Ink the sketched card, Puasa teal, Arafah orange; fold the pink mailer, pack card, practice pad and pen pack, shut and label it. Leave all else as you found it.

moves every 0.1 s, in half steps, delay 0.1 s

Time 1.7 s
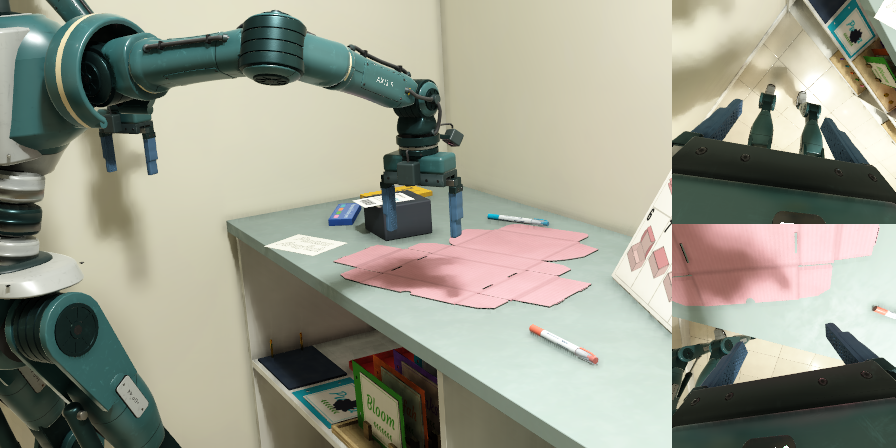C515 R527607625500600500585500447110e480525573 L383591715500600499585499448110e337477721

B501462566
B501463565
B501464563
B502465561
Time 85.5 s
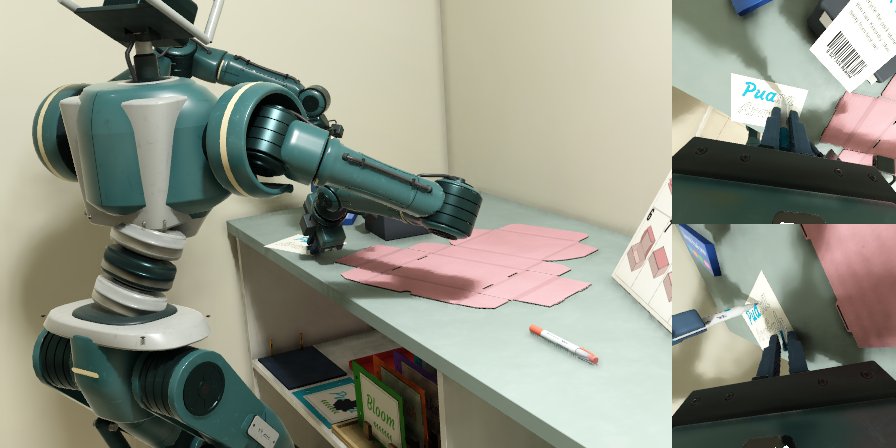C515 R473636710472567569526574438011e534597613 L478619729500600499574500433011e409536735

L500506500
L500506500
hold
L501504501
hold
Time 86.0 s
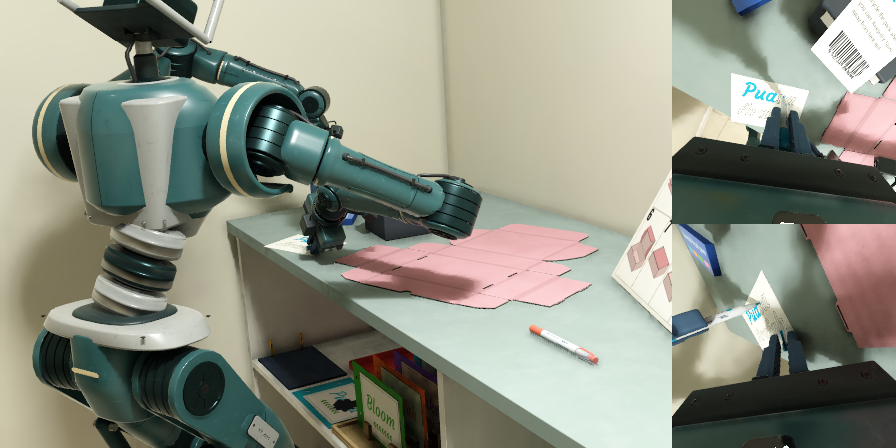C515 R473636710472567569526574438011e534597613 L478619729500600499574500433011e409537736

L503504503
hold
L503504506
L501504507
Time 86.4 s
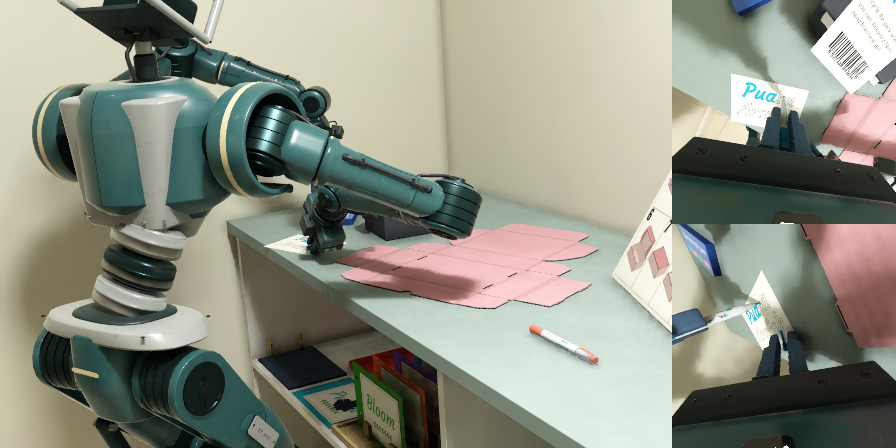C515 R473636710472567569526574438011e534597613 L478619729500600499574500433011e409537736

L498504507e499494499
L497502506
L496502504
L496502504
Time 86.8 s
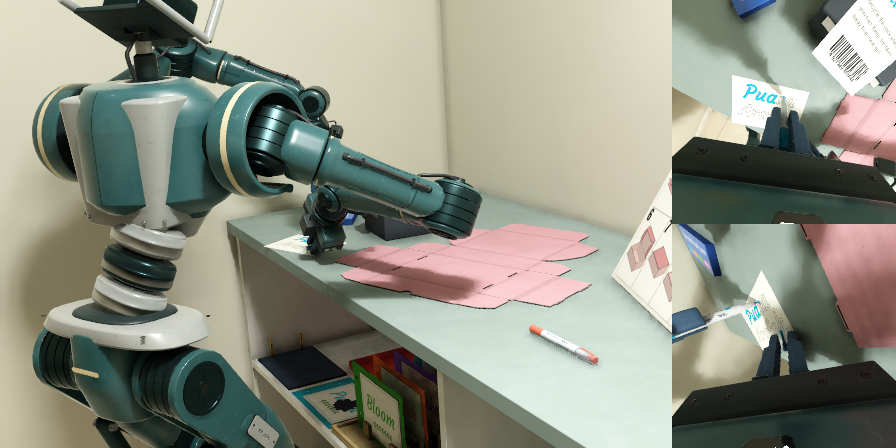C515 R473636710472567569526574438011e534597613 L478619730500600499574499433011e409536736

hold
L497502503
L496502501
L496502501
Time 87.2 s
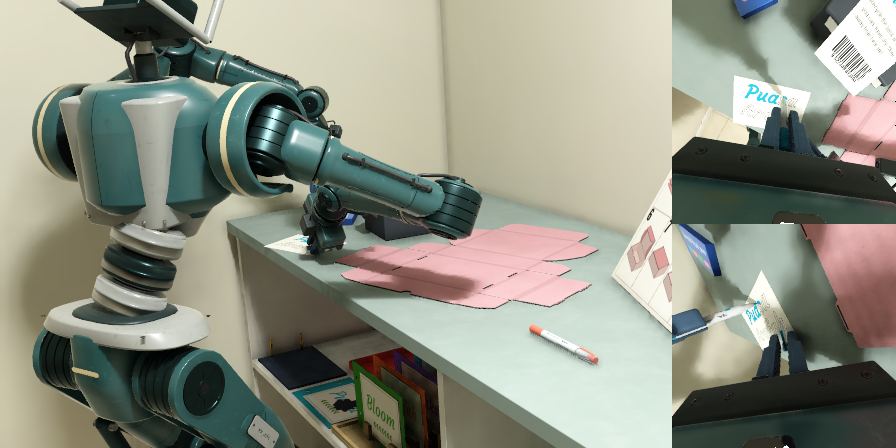C515 R473636710472567569526574438011e534597613 L477619730500600499574499433011e408536736

L494502500
hold
L497502497
L497504497
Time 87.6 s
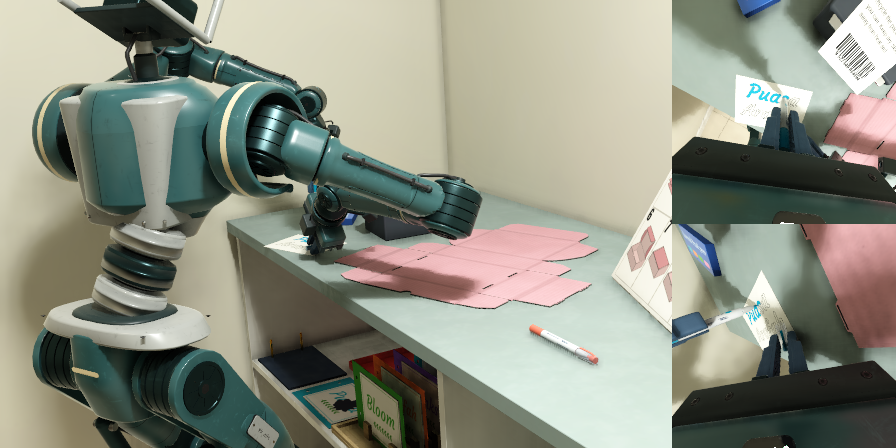C515 R473636710472567569526574438011e534597613 L477619730500600499574499433011e407535736

L497502497
L499502496
L499504496
L499504496
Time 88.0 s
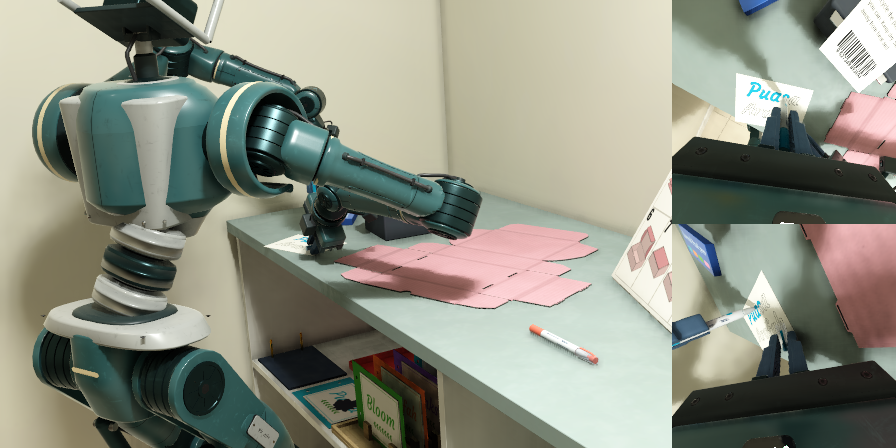C515 R473636710472567569526574438011e534597613 L476619730500600500574500433011e407535736

L499502496
L500502494
L500502494
L500502494
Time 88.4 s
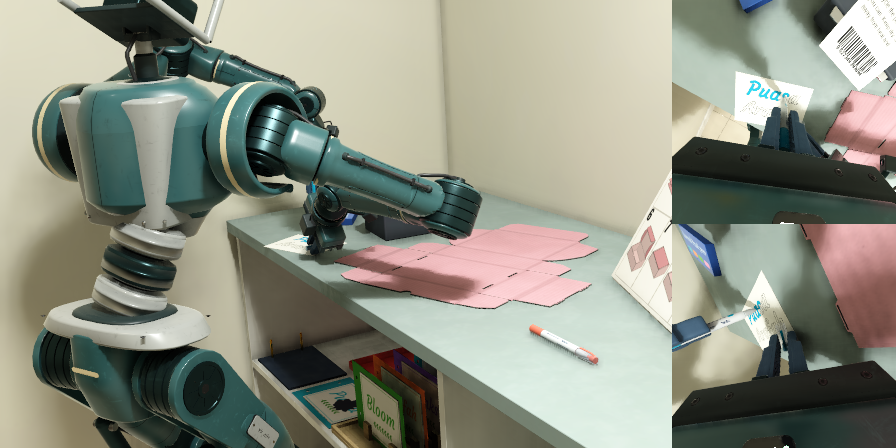C515 R473636710472567569526574438011e534597613 L476619729500600500574500433011e407535736

L499502496
L500502497
L500502497
L499502496
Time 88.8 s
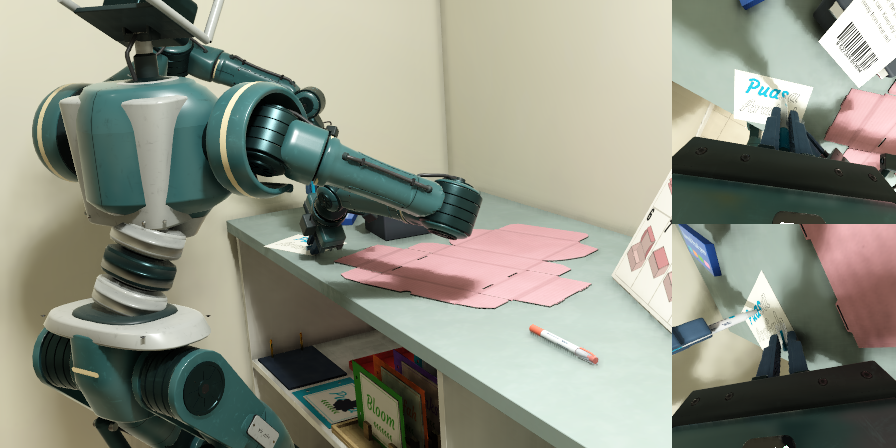C515 R473636710472567569526574438011e534597613 L476619728500600499574500433011e407535736

L499502496
hold
L499502499
L496502498
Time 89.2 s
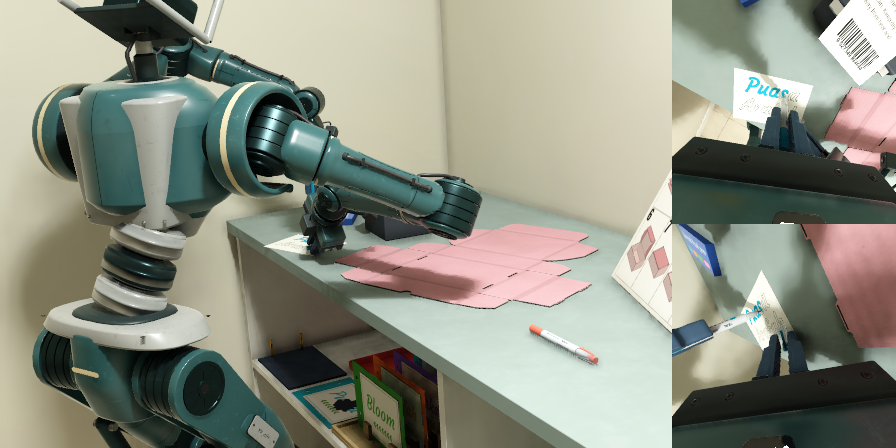C515 R473636710472567569526574438011e534597613 L475619728500600499574500433011e407535736

hold
L497502503
L497502503
L497502503
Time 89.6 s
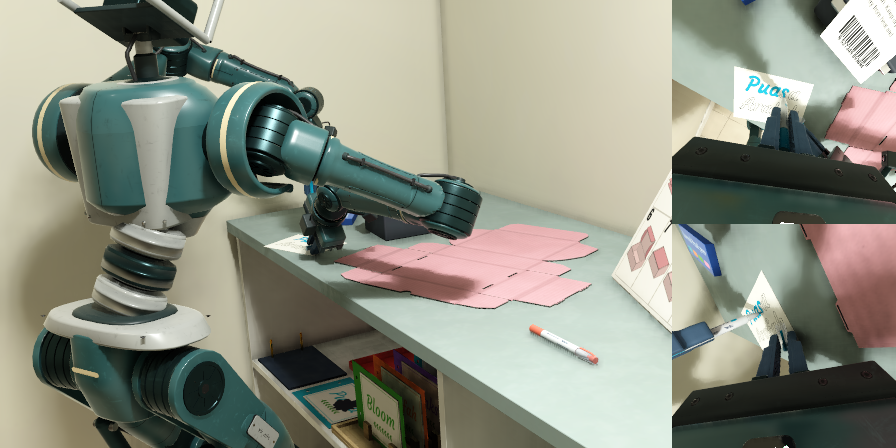C515 R473636710472567569526574438011e534597613 L475619727500600499574499433011e406534736

L497502503
L496502504
hold
L498502504
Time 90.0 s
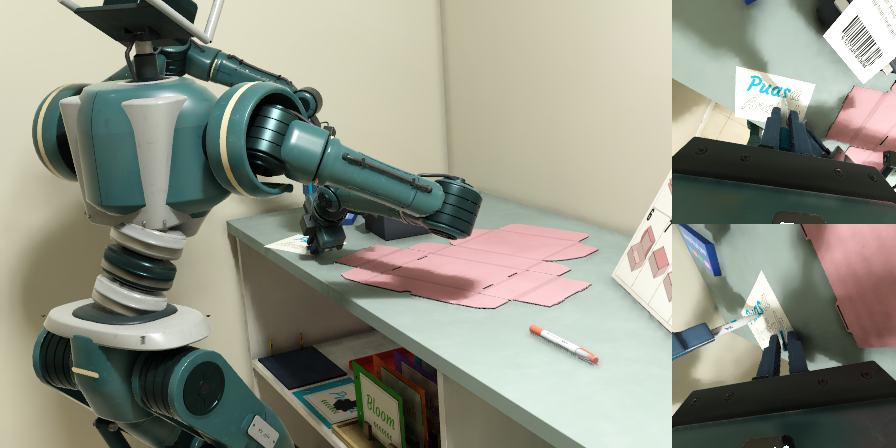C515 R473636710472567569526574438011e534597613 L474619728500600499574499433011e406534737

L500502506
L500502506
L501502504
L501502504
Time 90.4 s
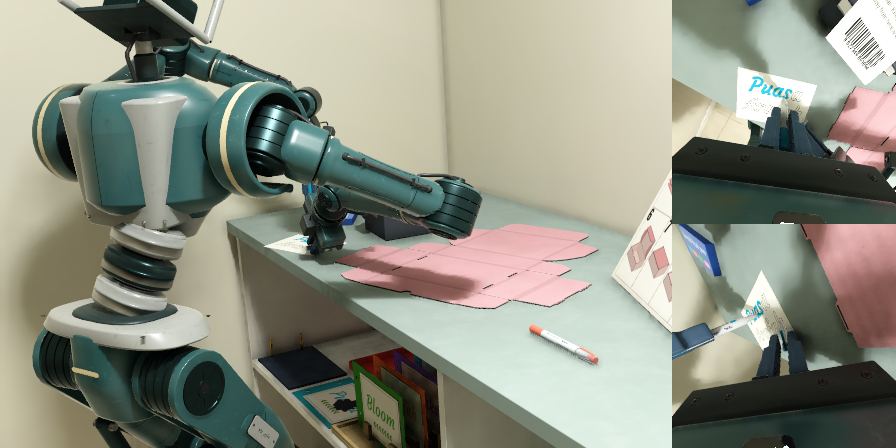C515 R473636710472567569526574438011e534597613 L474619728500600499574499433011e406535737

hold
hold
L501498501
L501496501
L504494499
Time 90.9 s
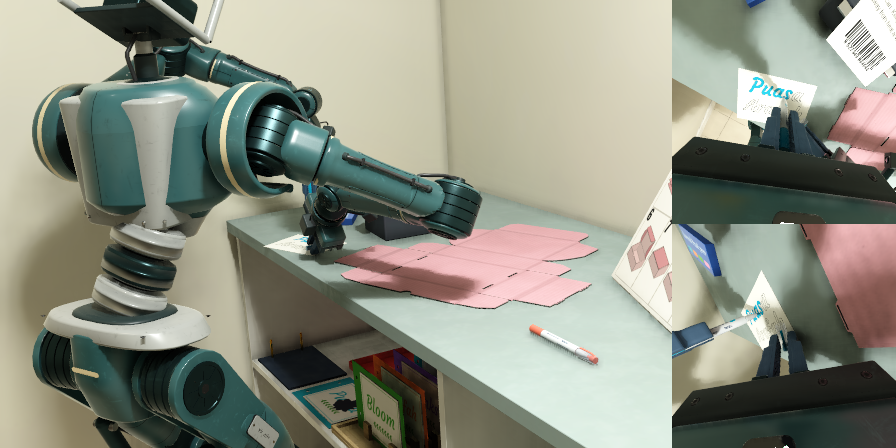C515 R473636710472567569526574438011e534597613 L474619729500600499574499433011e406535737

L507496496
L513498496
L517500495
L520500492
